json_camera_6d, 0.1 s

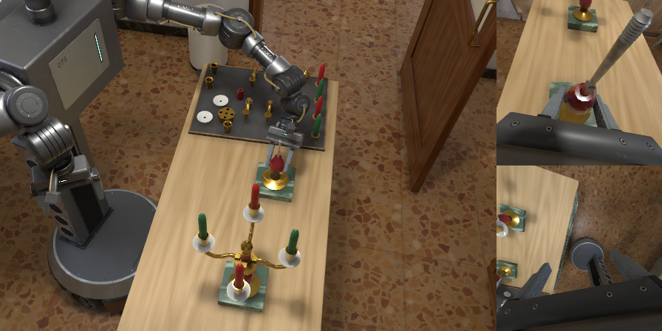R -398 79 1134, -4 61 79, -94 25 -23, 110. L 93 0 1613, -27 95 16, -94 -30 19, 50. Base. Camera 2200, 4 -61 -79
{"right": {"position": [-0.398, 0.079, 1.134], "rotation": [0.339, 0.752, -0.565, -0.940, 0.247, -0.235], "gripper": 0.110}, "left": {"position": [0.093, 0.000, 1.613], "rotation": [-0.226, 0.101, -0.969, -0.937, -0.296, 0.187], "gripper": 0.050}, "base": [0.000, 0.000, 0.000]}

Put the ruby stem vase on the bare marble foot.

{"right": {"position": [-0.398, 0.079, 1.134], "rotation": [0.339, 0.752, -0.566, -0.940, 0.248, -0.234], "gripper": 0.110}, "left": {"position": [0.093, 0.016, 1.632], "rotation": [-0.226, 0.103, -0.969, -0.937, -0.294, 0.187], "gripper": 0.039}, "base": [0.000, 0.000, -0.001]}
